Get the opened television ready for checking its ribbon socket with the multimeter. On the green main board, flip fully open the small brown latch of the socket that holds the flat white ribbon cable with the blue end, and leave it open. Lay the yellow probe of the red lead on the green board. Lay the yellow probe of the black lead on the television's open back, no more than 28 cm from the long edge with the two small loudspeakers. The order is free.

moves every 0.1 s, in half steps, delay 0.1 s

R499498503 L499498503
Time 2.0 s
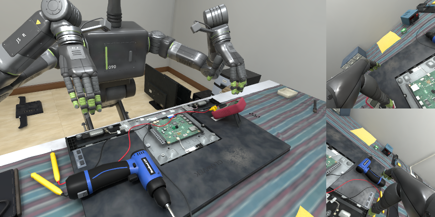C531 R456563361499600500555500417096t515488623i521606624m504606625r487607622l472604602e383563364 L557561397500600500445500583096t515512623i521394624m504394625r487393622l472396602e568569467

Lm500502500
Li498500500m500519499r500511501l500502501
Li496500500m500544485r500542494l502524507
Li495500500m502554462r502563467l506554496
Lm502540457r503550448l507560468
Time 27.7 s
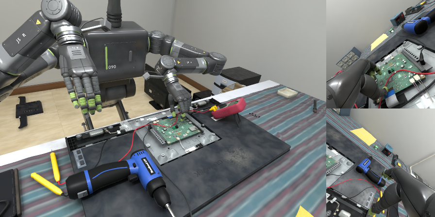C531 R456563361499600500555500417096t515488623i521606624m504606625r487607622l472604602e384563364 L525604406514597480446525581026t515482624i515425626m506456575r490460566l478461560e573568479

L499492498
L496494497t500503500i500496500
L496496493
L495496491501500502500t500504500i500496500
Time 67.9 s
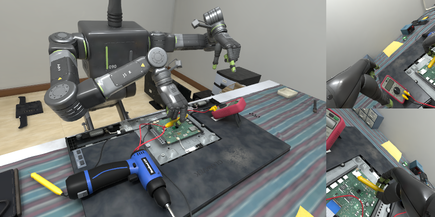C531 R520596386500600500570500428009t515533624i524557625m506557625r490543556l478542551e435573370 L567556427511597476461526588069t515512623i515399625m506457574r490460566l479461560e575551527

R507528505500504500500
R504524503
R500514500499502498500
hold
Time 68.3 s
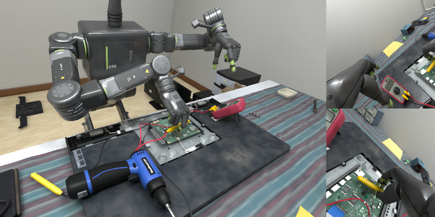C531 R522602387499600499567500426009t515533624i524557625m506557625r490543556l478542551e436573371 L567556427511597476461526588069t515512623i515399625m506457574r490460566l479461560e575551528

hold
hold
R496500502
R496504502
R498506501
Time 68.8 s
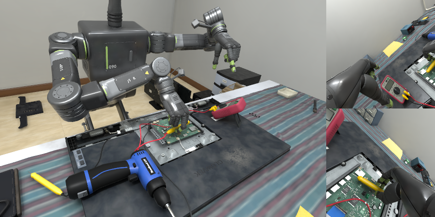C531 R522604387500600499567499425009t515533624i524557625m506557625r490543556l478542551e436574371 L567556427511597476461526588069t515512623i515399625m506457574r490460566l479461560e575551528

R497506499
R497508499
R497508499
R498506501
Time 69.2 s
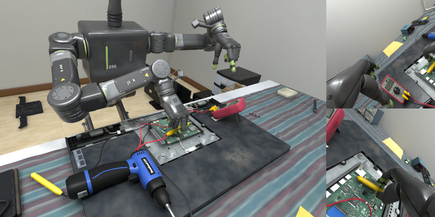C531 R522606387500600499567499425009t515533624i524557625m506557625r490543556l478542551e436575371 L567556427511597476461526588069t515512623i515399625m506457574r490460566l479461560e575551528

R498506501
R496506502
R496504500
hold
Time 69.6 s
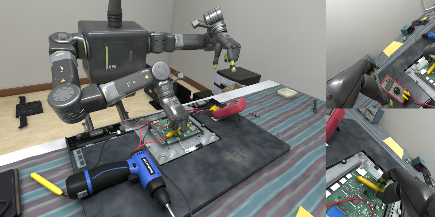C531 R522607387500600499567499425009t515533624i524557625m506557625r490543556l478542551e435576371 L567556427511597476461526588069t515512623i515399625m506457574r490460566l479461560e575551528

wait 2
Rt501507498i499496499m500497499
Rt499500500i500499500m500499500
Rt500499500i500501500m500501500
Rt500499500i500502500m500502500
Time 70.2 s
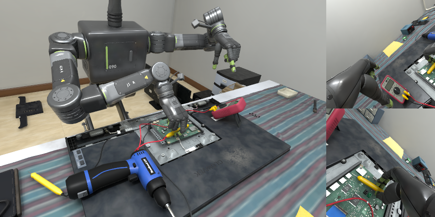C531 R522607386500600499567499425010t515533624i524557626m506558626r490543556l478542551e435576371 L567556427511597476461526588069t515512623i515399625m506457574r490460566l479461560e575551528

R498498501501500502500t500499500i500503500m500503500
Rt500498500i500503500m500503500
Rt500497500
Rt500498500
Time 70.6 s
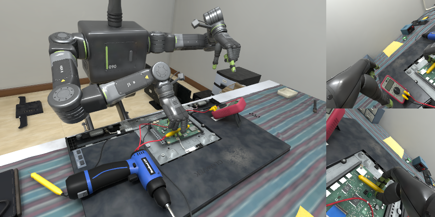C531 R522607387499600500567500425015t515531624i524560626m506561626r490543556l478542551e436576371 L567556427511597476461526588069t515512623i515399625m506457574r490460566l479461560e575551528

hold
hold
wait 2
R497494499i500501500m500501500
R497488499t500499500i500502500m500503500
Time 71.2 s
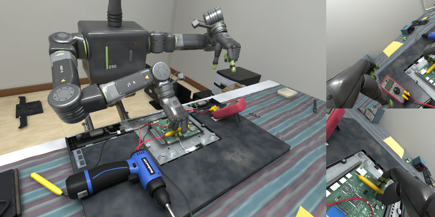C531 R522607387499600500567500425018t515529624i524561626m506562626r490543556l478542551e436576371 L567556427511597476461526588069t515512623i515399625m506457574r490460566l479461560e575551528

R497482499i500503500r500499502l500499501
R496480502t500498500i500503500m500503500r500498506l501498505
R496478502i500503500r500499504l500499504
R497476499t500498500m500502500r500497504l501498504
